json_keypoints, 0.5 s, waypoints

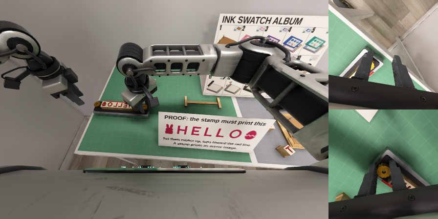R 343 78 45, 0 0 -100, -76 65 0, 24. L 363 328 80, 0 -1 -100, 90 44 0, 36. Base. Head 0 59. Camera 108 0 419, 52 0 -86, 0 -100 0
{"right": {"points": [342.5, 78.5, 165.3, 359.2, 64.1, 45.3, 325.9, 92.5, 45.2]}, "left": {"points": [363.2, 328.1, 200.3, 388.1, 340.0, 80.2, 337.8, 315.1, 80.5]}, "base": [0.0, 0.0, 0.000], "head": [0.001, 1.029]}

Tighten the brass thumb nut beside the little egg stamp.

{"right": {"points": [343.2, 78.3, 167.3, 364.6, 60.0, 47.4, 322.2, 96.2, 47.2]}, "left": {"points": [363.3, 328.1, 200.3, 388.2, 339.9, 80.2, 337.8, 315.0, 80.4]}, "base": [-0.2, 0.0, 0.000]}
